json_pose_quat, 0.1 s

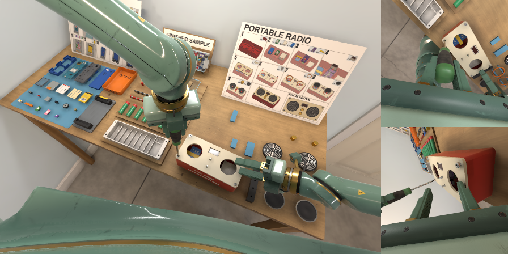R 320 -109 104, 27 87 -42, -13 -40 -91, 49. L 332 91 240, 1 1 -100, 36 -93 -1, 29. Base. Camera 108 12 638, 52 9 -85, 17 -98 0
{"right": {"position": [0.320, -0.109, 0.104], "rotation": [0.532, -0.833, 0.128, -0.078], "gripper": 0.049}, "left": {"position": [0.332, 0.091, 0.240], "rotation": [0.005, -0.983, -0.186, -0.004], "gripper": 0.029}, "base": [0.000, 0.000, 0.000]}

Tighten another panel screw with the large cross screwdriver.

{"right": {"position": [0.320, -0.110, 0.100], "rotation": [0.529, -0.835, 0.131, -0.076], "gripper": 0.050}, "left": {"position": [0.332, 0.092, 0.236], "rotation": [0.004, -1.000, 0.024, -0.002], "gripper": 0.019}}
